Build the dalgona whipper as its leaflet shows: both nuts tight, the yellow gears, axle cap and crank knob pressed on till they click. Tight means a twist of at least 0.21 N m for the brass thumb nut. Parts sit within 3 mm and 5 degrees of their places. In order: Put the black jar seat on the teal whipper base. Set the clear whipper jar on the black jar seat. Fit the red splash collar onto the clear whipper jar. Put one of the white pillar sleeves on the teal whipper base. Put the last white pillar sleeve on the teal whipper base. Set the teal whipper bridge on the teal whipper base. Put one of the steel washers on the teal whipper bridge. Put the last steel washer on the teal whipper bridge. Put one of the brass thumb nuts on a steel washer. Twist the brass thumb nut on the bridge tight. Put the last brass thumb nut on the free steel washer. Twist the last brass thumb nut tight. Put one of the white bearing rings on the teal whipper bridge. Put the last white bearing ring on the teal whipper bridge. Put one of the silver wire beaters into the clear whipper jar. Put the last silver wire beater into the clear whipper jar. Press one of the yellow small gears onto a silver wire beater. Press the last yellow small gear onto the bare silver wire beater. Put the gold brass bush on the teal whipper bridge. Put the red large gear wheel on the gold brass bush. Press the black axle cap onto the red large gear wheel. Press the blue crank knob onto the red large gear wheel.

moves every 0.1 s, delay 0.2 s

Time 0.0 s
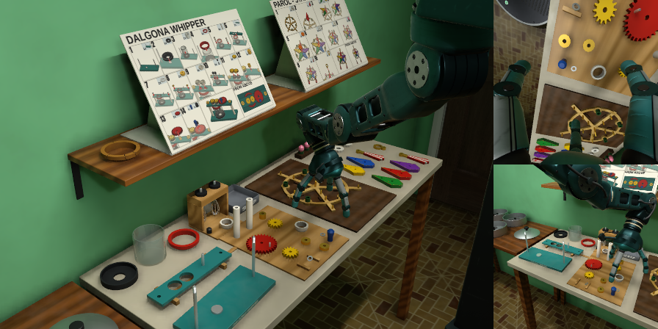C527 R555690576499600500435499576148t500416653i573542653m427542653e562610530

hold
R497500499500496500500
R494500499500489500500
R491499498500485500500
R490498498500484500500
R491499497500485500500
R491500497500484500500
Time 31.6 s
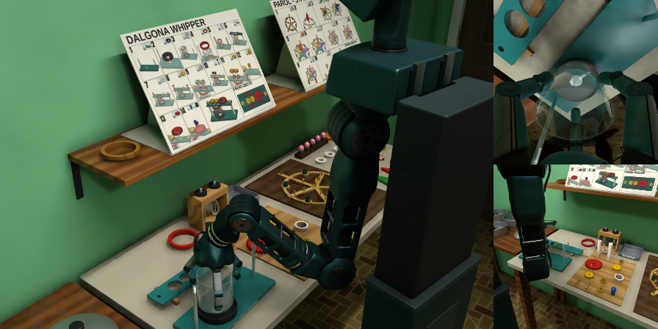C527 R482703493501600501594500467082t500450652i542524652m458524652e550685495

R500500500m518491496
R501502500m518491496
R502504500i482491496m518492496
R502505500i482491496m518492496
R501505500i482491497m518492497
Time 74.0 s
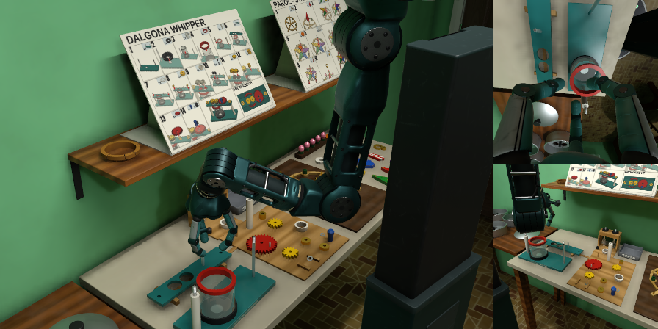C527 R480675505501600499545499411042t500471652i525515653m475514653e550640496

R515501535501503500500t500499500m499501500
R515501536501504500500t500499500
R515501537501504500500t500499500i501501500m499501500
R516502538501504500500t500499500
R517503538500504500500
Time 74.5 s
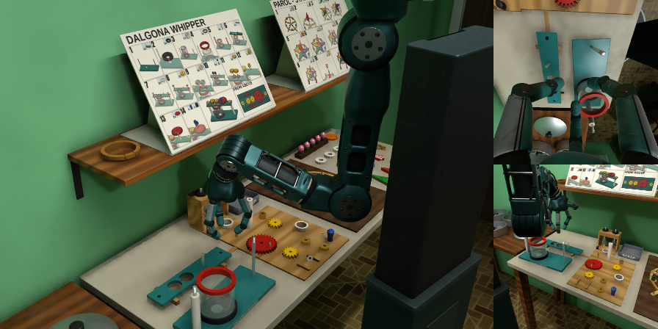C527 R488676524501600499539499408044t500470652i526515653m474515653e556640496

R516506538500504500500
R513508537501504500500
R512509537501505500500
R513510537501505500500
R514509537501504500500
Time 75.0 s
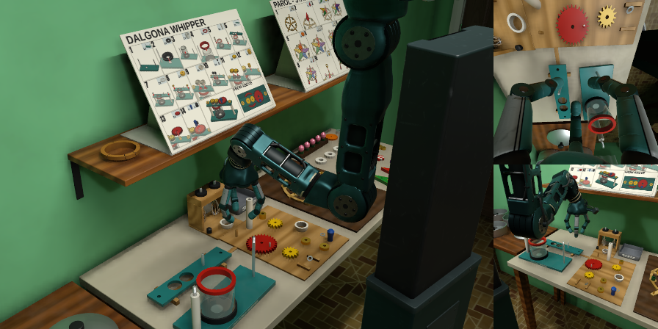C527 R496679545501600499532498405046t500469652i527516653m473516653e555640496

R515508536501504500500
R515508536501505500500
R513508535501505500500
R505508535501504500500
R498508534
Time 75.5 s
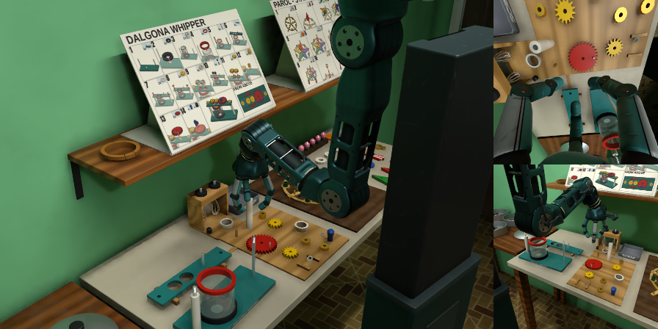C527 R504684565501600499523499403046t500469652i527516653m473516653e551639502

R494509533501502500500
R494511530500503500500
R495517521
R496521511501500500500
R498514504
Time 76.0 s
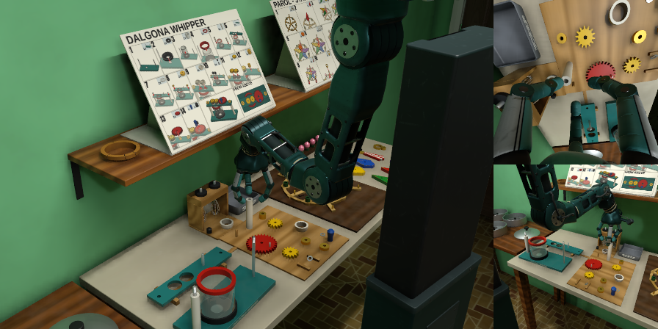C527 R502690582501600498518498402046t500469652i527516653m473516653e544637513

R499504500
hold
hold
R500507500t500503500i497498500m503499500
R500513501i496497499m504498499
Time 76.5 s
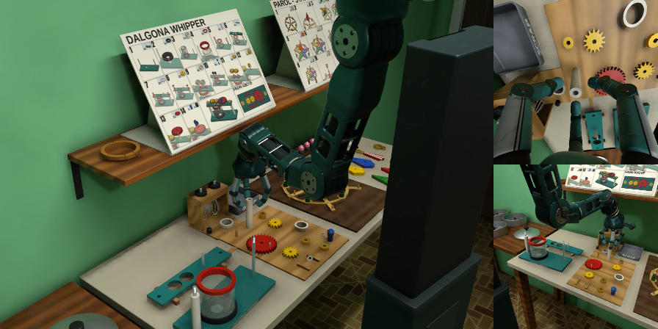C527 R501695584501600499518499402046t500469652i527516653m473516653e543637513

R500514501t500506498i491495497m509495497
R500512501t500504500i497498500m503498500
R500508500t500503499i497498499m503498499
Rt500499501i501501501m499501501
Rt500501500i498499500m502499500
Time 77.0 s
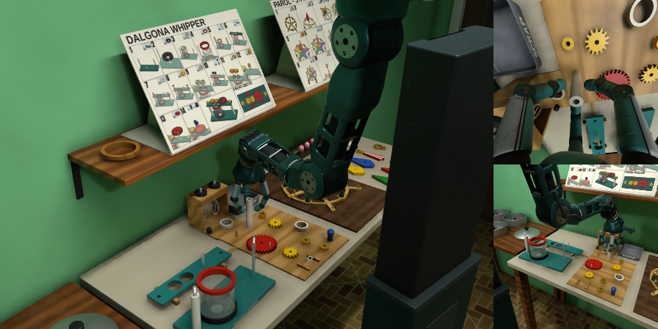C527 R501701584501600499518499402033t500475652i521512652m479512652e543637514

Rt500505498i493496497m507496497
Rt500503501i499499501m501499501
Rt500502501i498499501m502499501
Rt500502502i499500502
Rt500504500i497498500m503498500
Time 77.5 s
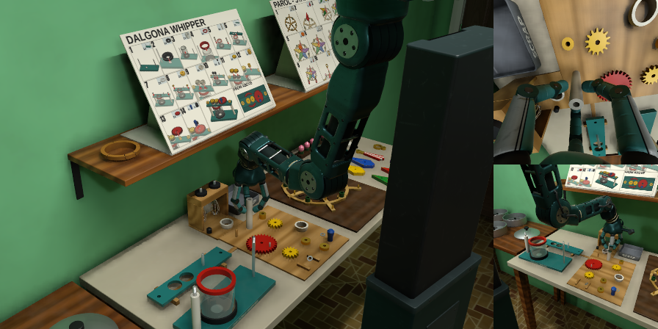C527 R501701584501600500518499402026t500478652i518510651m482510651e543637514

Rt500505500i496498500m503498500
Rt500505500i496498500m503498500
Rt500505500i496498500m503498500
Rt500500499i500500499m504498501
Rt500502499i497499499m501499500
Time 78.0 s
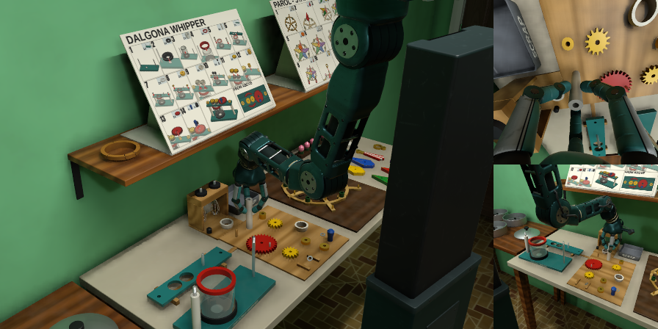C527 R501701584501600500518499402017t500483653i515508653m485509652e543637514

Rt500506497i492495496m506497496
Rt500510496i488493494m509495494
Ri489494495
Rt500508497
R500499500
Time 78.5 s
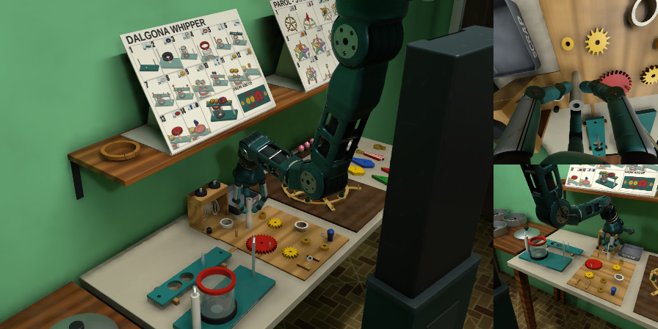C527 R501701584501600499518499402015t500485652i514508652m487508652e543637514

R501496500
R501492500
R500490500
R499490500
R499490500
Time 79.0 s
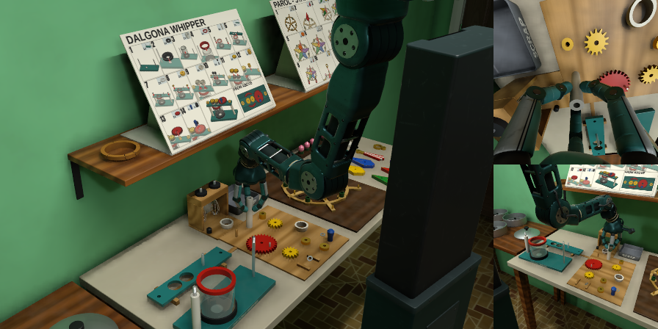C527 R502699584501600500518499402014t500485652i514508653m487508652e543637513

R499491500
R499491500
R500490499
R503488491
R505487482
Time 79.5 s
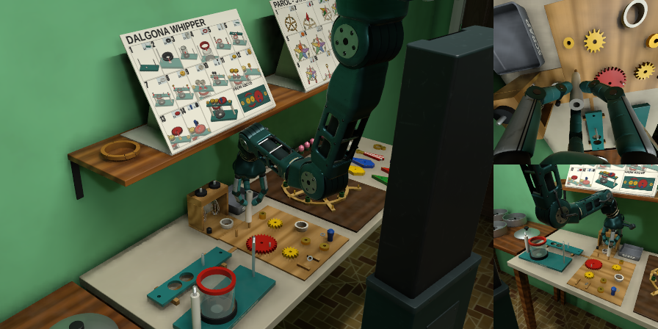C527 R501694584501600500518499402014t500485652i514508653m487508652e543637513

R506487478
R506486477499499499500i489493494
R504484476499497499500t500509496i487492493m510495495
R501482475500496500500t500510495i486491492m511494494
R501483476500496500500m512494494
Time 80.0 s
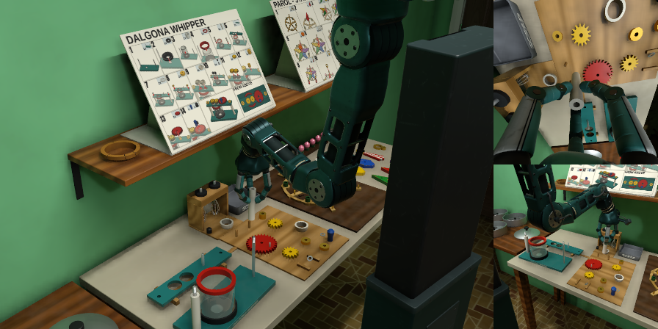C527 R504686574501600499519499402014t500485652i514508653m487508652e548639505

R502484476499496500500i486491492
R502483476499496500500t500510495m512494493
R501481476499496500500
R500481475500496500500
R501483474500496499500
